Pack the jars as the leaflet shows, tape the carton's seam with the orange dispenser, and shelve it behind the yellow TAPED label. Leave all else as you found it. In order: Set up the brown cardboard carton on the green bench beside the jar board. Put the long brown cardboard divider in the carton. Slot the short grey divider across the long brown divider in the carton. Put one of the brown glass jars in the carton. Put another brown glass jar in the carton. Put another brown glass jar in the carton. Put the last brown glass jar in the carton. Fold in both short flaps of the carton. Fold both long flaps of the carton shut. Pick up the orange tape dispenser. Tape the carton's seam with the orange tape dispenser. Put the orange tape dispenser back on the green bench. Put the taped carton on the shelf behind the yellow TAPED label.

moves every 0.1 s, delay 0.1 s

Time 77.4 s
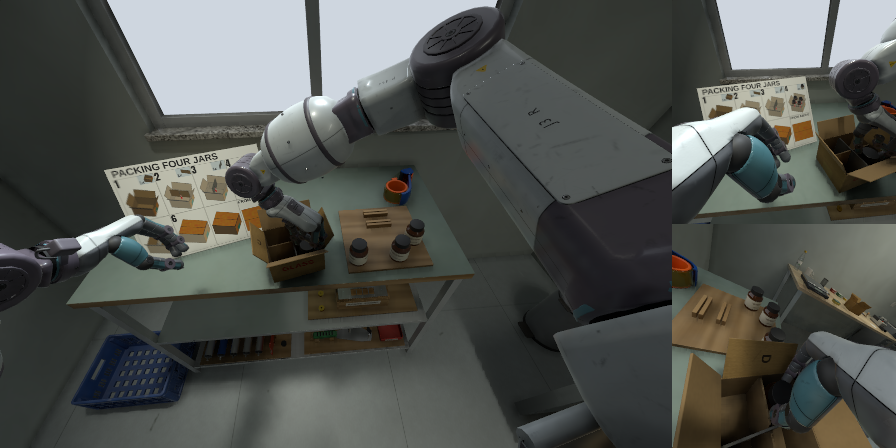C547 R480640364501600500595499468023t523527653i522587654m509556579e545529353 L413610331548586519529506404020t522463653i529421655m506422654e360618197 E486546

hold
hold
hold
R500499500
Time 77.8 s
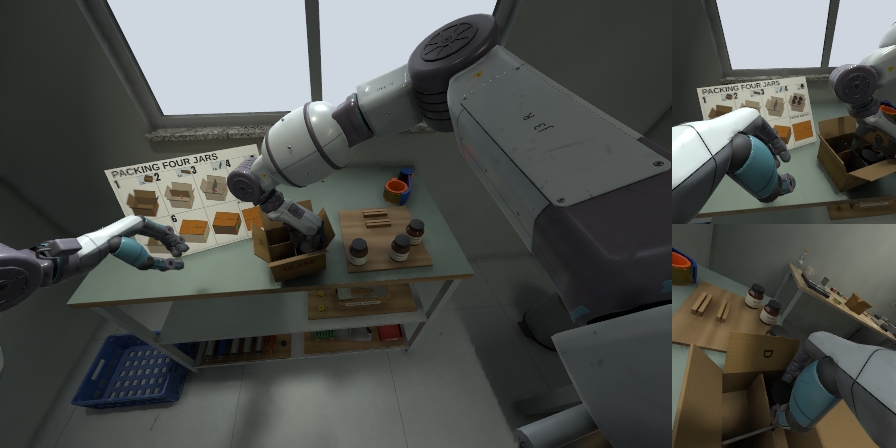C547 R480641364500600500595499468023t522527653i522587654m509556579e544530353 L413611331548586519529506404020t522463653i529421655m506422654e360618197 E486546

hold
hold
R500498499
hold
R500499500
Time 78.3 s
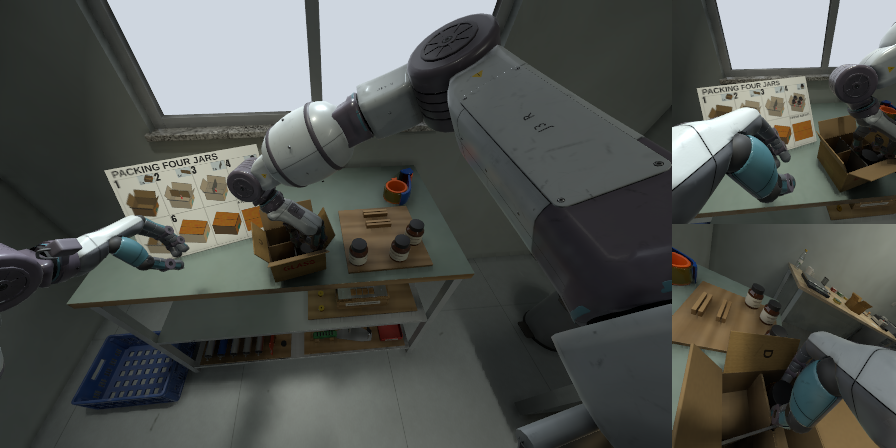C547 R480641364500600500595500468023t522527653i522587654m509556579e545529353 L413611331548586519529506404020t522463653i529421655m506422654e360618197 E486546

hold
R500500500t500511498i501489498
Rt500504499i500496499
Rt500499500i500501500
hold
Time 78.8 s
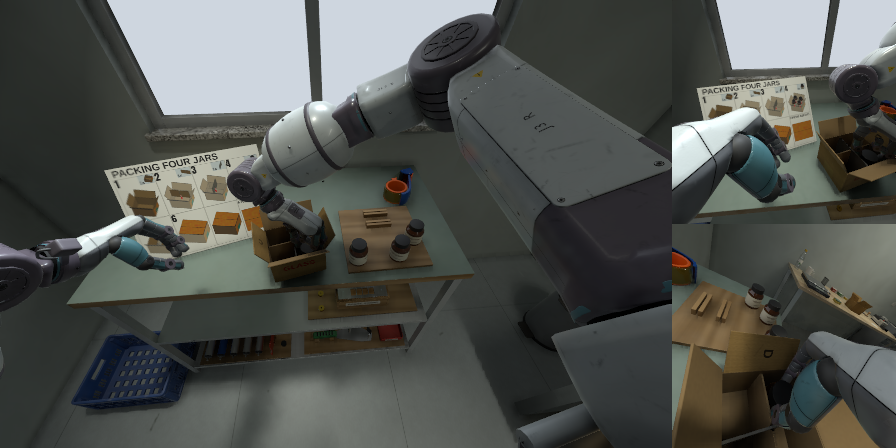C547 R480641364500600500595500468024t522527653i522587655m509556579e545530353 L413611331548586519529506404020t522463653i529421655m506422654e360618197 E486546

Rt500499500i500501500
Rt500498500i500501500
Rt500496500i500503500
Rt500495500i500504500
hold
Rt499494500i499505500
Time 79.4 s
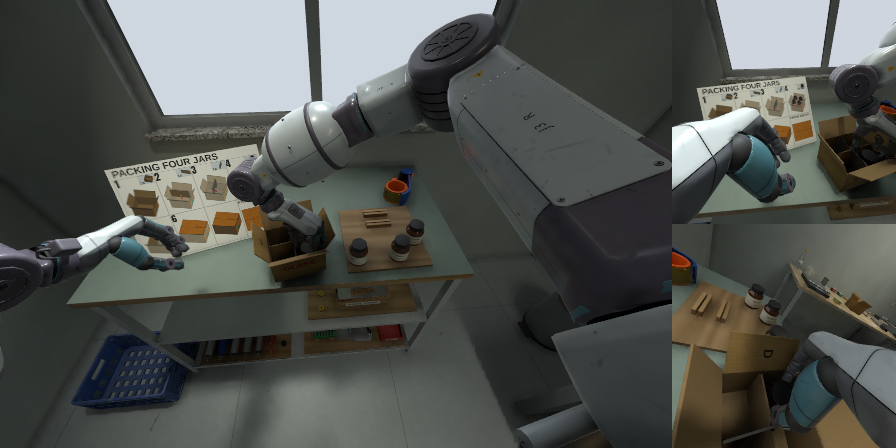C547 R480641364501600500595499468025t523526653i522588655m509556579e544530353 L413611331548586519529506404020t522463653i529421655m506422654e360618197 E486546

Rt499493500
Ri499506499
Rt500492501i499506500
Rt500491501i499507500
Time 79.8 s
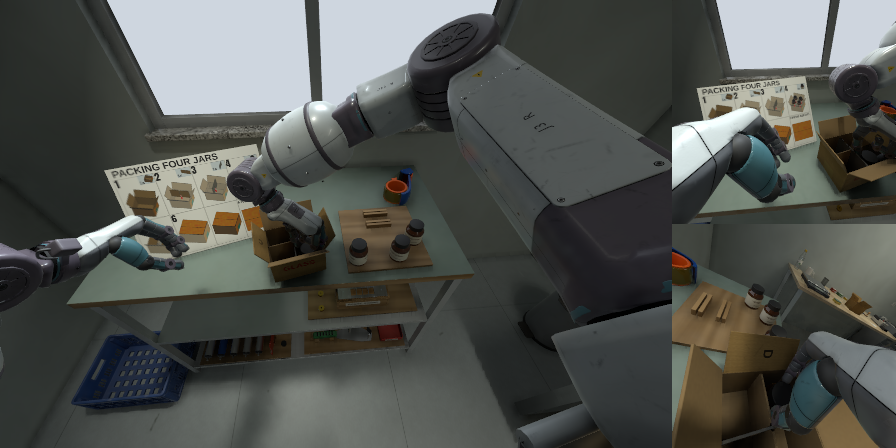C547 R480641364501600500595499468025t522526653i522588654m509556579e544529353 L413611331548586519529506404020t522463653i529421655m506422654e360618197 E486546

R500498500
R500488500t500490500i499508500
R499476500t500489500i499508500
R500461500t499491500i499506500
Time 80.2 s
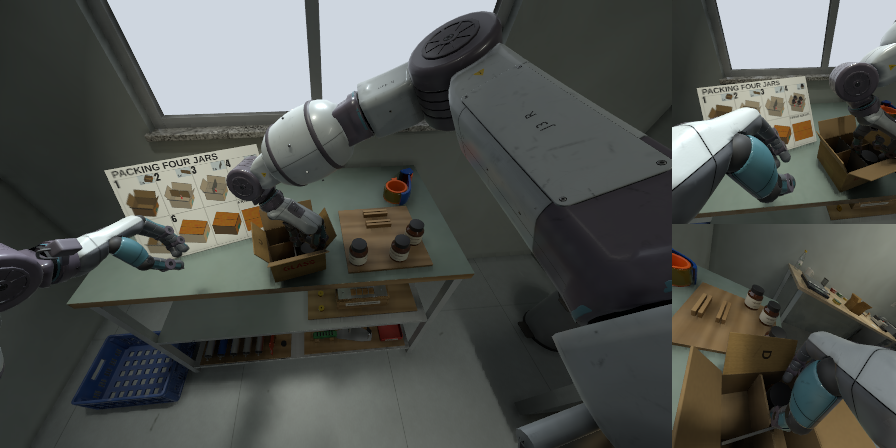C547 R480638364501600500595499468034t522520653i522593654m509556579e546526353 L413611331548586519529506404020t522463653i529421655m506422654e360618197 E486546

R502452499t500499500m500499503
R507452499t500503500i500499501m500499508e515469494
R514462499500501500500t499502500i500501501m500498509e519473494
R531482502500502500500t499501500m500499509e531484496
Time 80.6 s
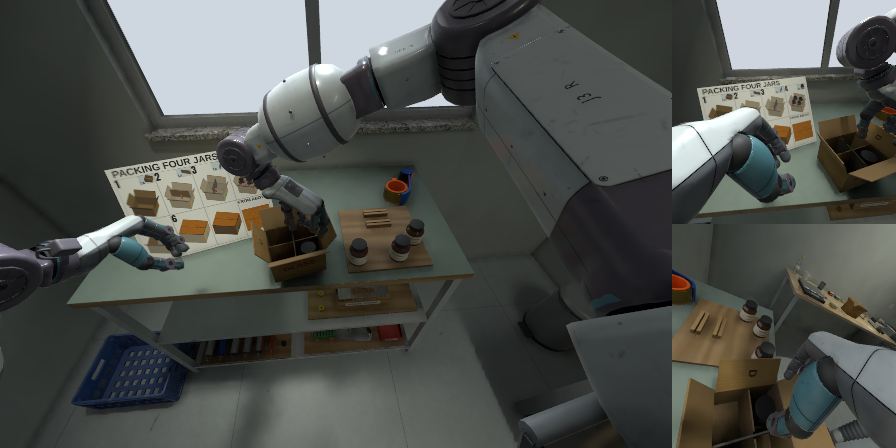C547 R483618364500600501595500468037t522518653i521597655m509554586e552515351 L413611331548586520529506404020t522463653i529421655m506422654e360618198 E486546

R546501503499503500500t499499500i500502500m500500506e542496498
R555511505499504500500t500498500i500503500m500501504e547502498
R556512506499505500500t500499500i500502500e547503496
R555513505500504500500t500496500i500504500m500500501e546504494
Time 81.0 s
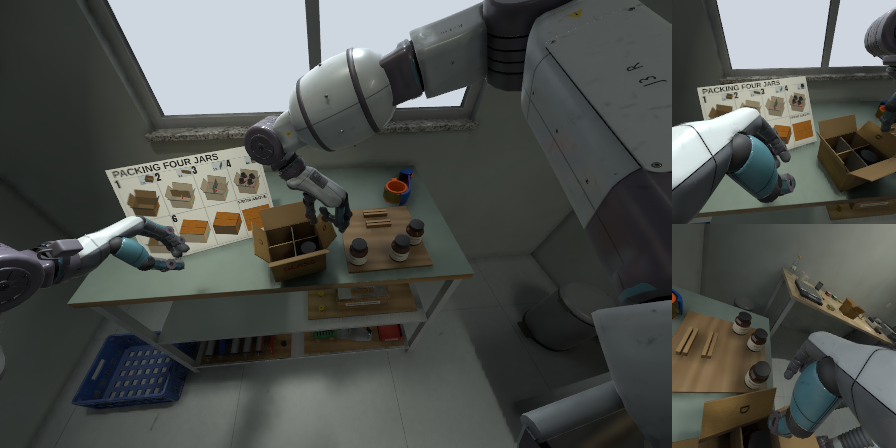C547 R501619365500600500593500463040t521516653i521599655m509554592e571514350 L413611331548586519529506404020t522463653i529421655m506422654e360618197 E486546

R550511504500504500500m500500501e542503493
R531508502
R512504501
hold
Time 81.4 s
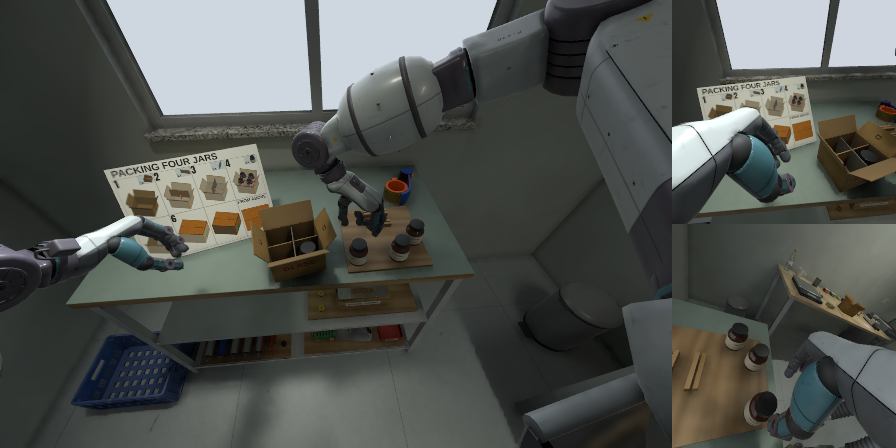C547 R518623367499600500591501459044t521513653i521603655m509554593e583514348 L413610330548586519529506404020t522463653i529421655m506422654e359617197 E486546

hold
hold
hold
R500514501t500501500i500499500
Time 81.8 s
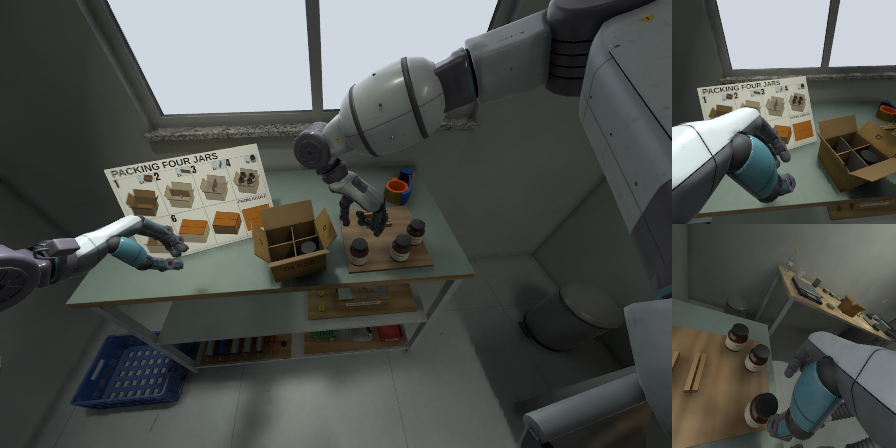C547 R518623367499600500591500459045t521513653i521603655m509554593e583514348 L413610331548586519529506404020t522463653i529421655m506422654e360617197 E486546

R499528501t500502500 L500500500
R499535501t500503500i500498500
R499531501t501507500i501494500m500500497
R500525500t500502500i500498500m500500501
